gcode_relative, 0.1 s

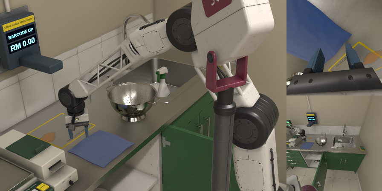R 533 584 995, 0 0 -100, 2 100 0, 54. Camera -933 534 1909, 88 -14 -46, -18 -98 -4

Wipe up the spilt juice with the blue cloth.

G91 G1 X-0.8 Y0.6 Z-16.8 A0.0 B0.0 C0.5 S53.8
